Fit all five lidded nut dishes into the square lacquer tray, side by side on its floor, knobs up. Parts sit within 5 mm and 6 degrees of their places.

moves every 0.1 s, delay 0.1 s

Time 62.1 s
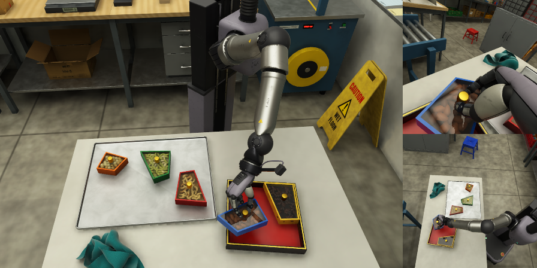C546 R538694358518586453407500463006t512525604i513550605m506538553r491536547e558617450

R550501496499520500500
R546503500500518500500
R539505503500514500500t503512497
R531506504500511500500
R520507503500507500500
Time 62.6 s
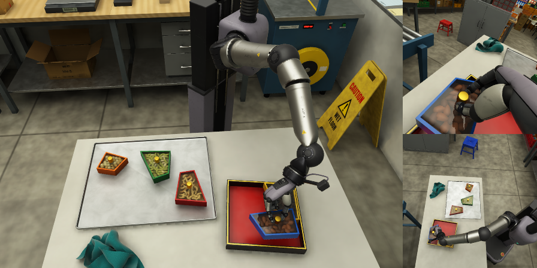C546 R558696356504586450400499491006t513525604i513550605m506538553r491536547e566630449

R510508502
hold
R500502502
hold
R500498502
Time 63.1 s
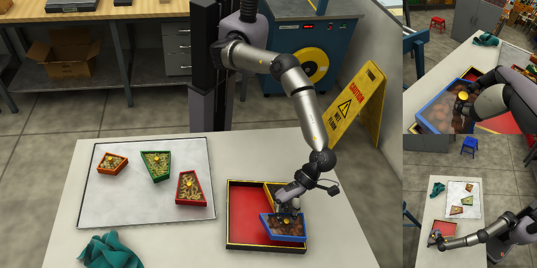C546 R562699356502586450400499495006t513525604i513550605m506538553r491536547e567634448

hold
hold
R500498501500501500500
R500499501499500501500
R501500500498498502500
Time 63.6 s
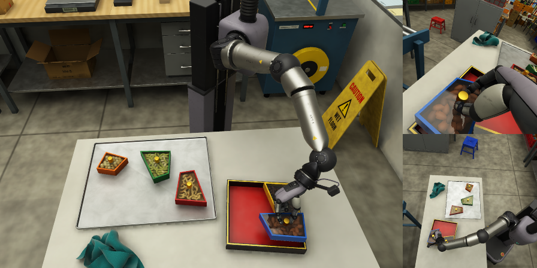C546 R562699356501586450400499496006t514525604i513550605m506538553r491536547e567634448

R501501500497497502500
R501503501
R500504501
R499505501
R499505501
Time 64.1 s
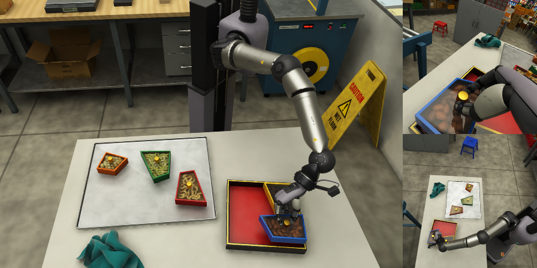C546 R563701356501585448400497493006t514525604i513550605m506538553r491536547e569635448

R499505501
R500504501t500512497
R500504502
R500505502
R499505502
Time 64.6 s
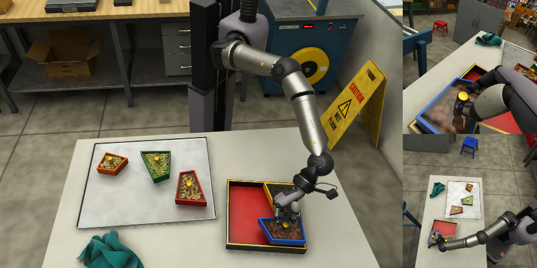C546 R562704356501585447400497493006t512525604i513550605m506538553r491536547e569637448

R499505502
R499505501
R500505501
R500504501
R500504502
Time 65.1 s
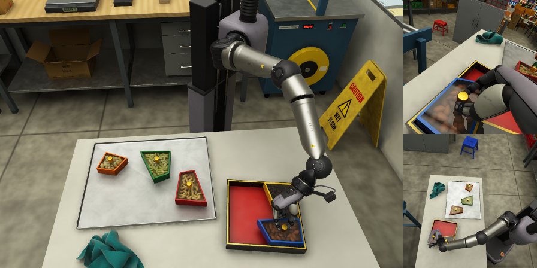C546 R562707356501585448400497493006t512525604i513550605m506538553r491536547e569639447

R500505502
R501505502
R501504501
R500503501
hold
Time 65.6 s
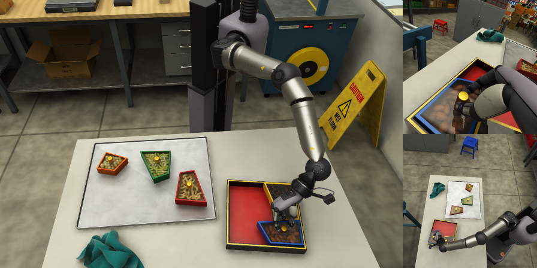C546 R562710356501585447400497493006t513525604i513550605m506538553r491536547e569642447

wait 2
Rt501506498i501494498
Rt499500500i500501500
R500499501t500499500i500502500
R500497501t500497500i500503500
R500490501t500496500i500503500
R498482502t500492500i500509500m500500502r500499502
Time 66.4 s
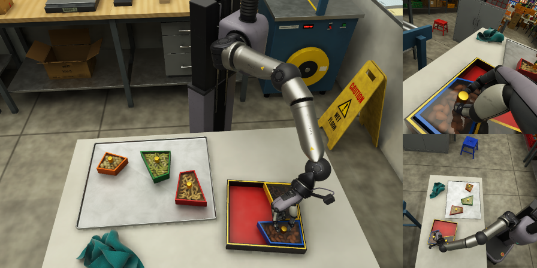C546 R562709356501585448400497493011t513521604i513553605m506538553r491536547e569641447

R493472506500497500500t500491500i500512500m500499504r500499504
R484468511500494500500m500500505r500498505
R469472518500488500500t500497500m500500505r500499505
R457482524501483500500m500500505r500499504e493452520
R448490529501480500500e491458519
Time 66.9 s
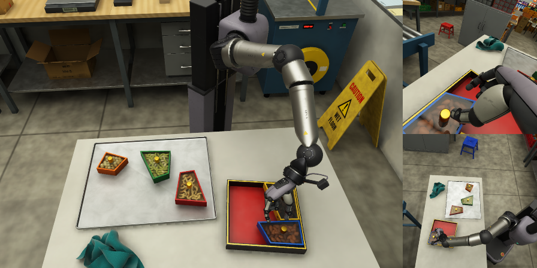C546 R555699360507585448402497483025t513513604i513565605m506537559r491534553e569628452

R446495531501480500500i499501500
R446498532501480500500r500500501
R447500531502479500500
R447500531502479500500
R448500530502479500500e493502491
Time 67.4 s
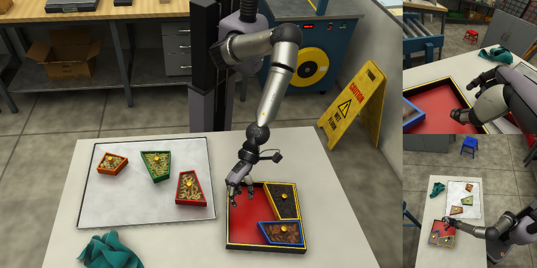C546 R528697375524586456414498449026t513513605i512566605m506537562r491533555e566615458

R448499530501479500500e488505484
R448499530501479500500e477504478
R449500529501479500500e467503474
R451503528501480500500e459504473
R456506525500482500500e457506474
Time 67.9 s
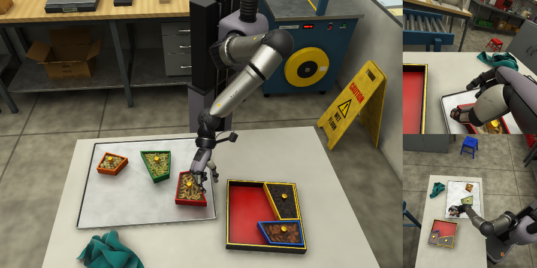C546 R505698389537587468436499424026t513513605i512566605m506537562r491534555e555616449

R462508522500485500500e459508477
R471512517500488500500e465511480
R480515512500492500500e473513484
R489514507500496500500
R496511503500498500500
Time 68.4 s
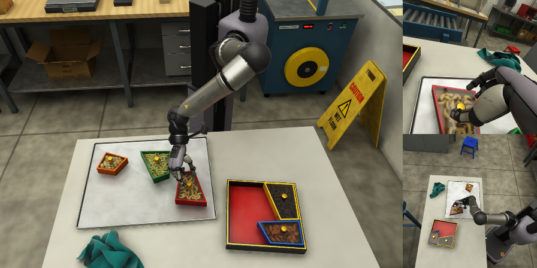C546 R492704396542587475450499413026t513513605i512566605m506537562r491534555e540621440

R499506501
hold
hold
hold
R502504501
R502509502
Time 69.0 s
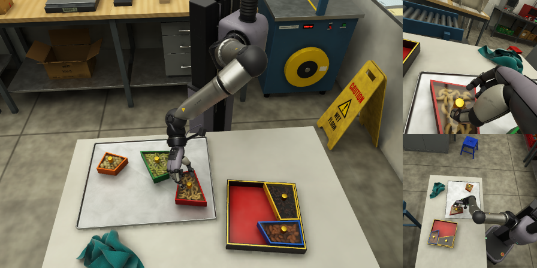C546 R492705396542587475451499413026t513513605i512566605m506537562r491534555e539622440

R502512502
R501511501t500504500i500495500
R501508501t500505500
R501505501t500505500i501495500
R501502500t500505500i501494500
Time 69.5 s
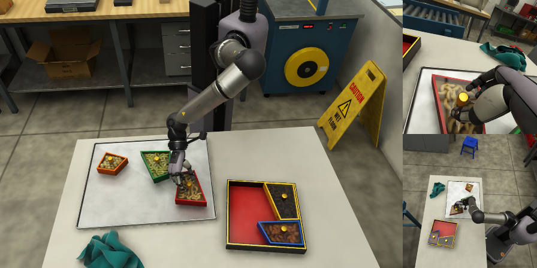C546 R492710396542587475450499413020t513517605i512562605m506537562r491534555e538625438

Rt500504500i500495500
Rt500504500i500495500
Rt500505500i500495500
Rt500505500i500495500
Rt499505500i500494500
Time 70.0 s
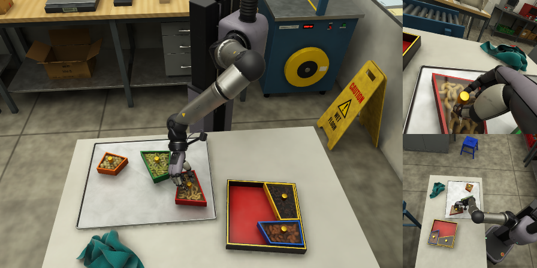C546 R492711396542587475450499413010t513523605i513554606m506537562r491534555e538625438

Rt500505500i500499500
Rt500501499i500497499
Rt500506498i501492497r500500499
Rt501510497i502487496m500500497r500500497
Rt501513496i502486495
R500498501i502487496
R500492502t501513496m500500497r500500498
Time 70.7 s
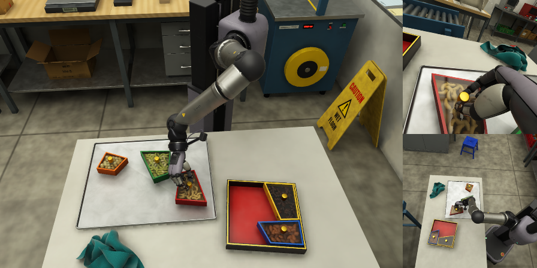C546 R492711396542587475450499413006t513526604i513551605m506537560r491534553e538625438

R500482502r500500498
R502468502500501500500m500500497r500500498
R504459502500504500500t502513496r500500498
R511461501500510500500m500500498r500501498
R518470500500516500500e537483524
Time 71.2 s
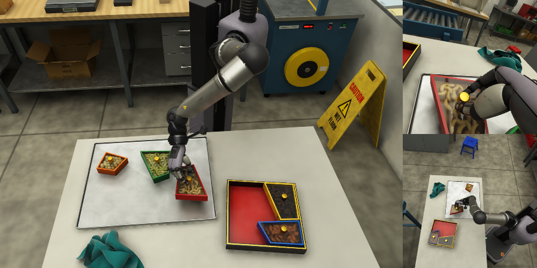C546 R493701396542587475449499414006t512526604i513551605m506537556r491534550e542619442

R523481499500520500500m500500498r500501498e541490525
R524489499500521500500e540495525
R524495499500522500500
R524497499500522500500
R524498499500521500500m500501499r500501499
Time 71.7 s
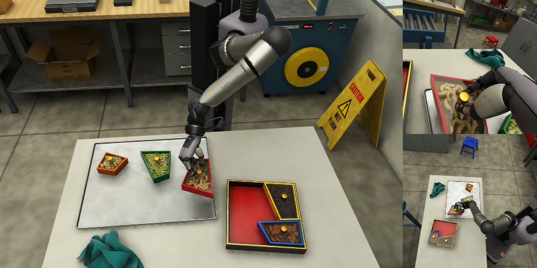C546 R503693395531587463424500435005t512526604i513551605m506537554r491535548e562614456

R524498499500521500500
R524499499500521500500
R524499499500522500500
R524499499500521500500
R523499499500521500500
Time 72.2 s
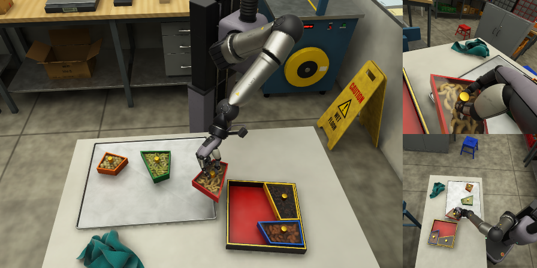C546 R513693394517587454406500465006t512526604i513551605m506538553r491536547e568609466

R524498499500521500500
R524498499500522500500
R524498499500522500500e495496499
R524499498500521500500e496500496
R524499498500521500500
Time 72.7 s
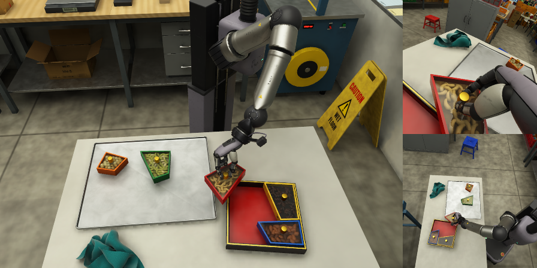C546 R524693392501587451400500499006t512526604i513551605m506538553r491536547e566606467

R523499498500521500500
R523500499501521500500
R523501499501521500500
R521502499500519500500
R518503500500516500500e511519492
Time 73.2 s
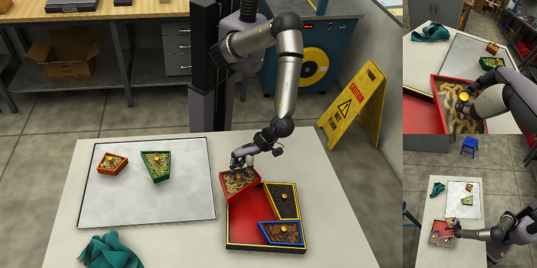C546 R533693391486587453404500529006t512526604i513551605m506538553r491536547e567610464

R515505500500513500500
R512507500500510500500
R508509500500507500500
R504509501e506511496
hold
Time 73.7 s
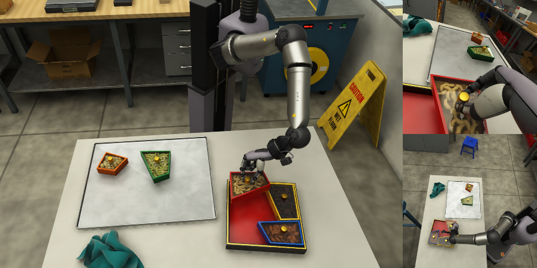C546 R540697390476587457412499548006t512526604i513551605m506538553r491536547e571618461

Rt503513496
hold
hold
R500499501
hold
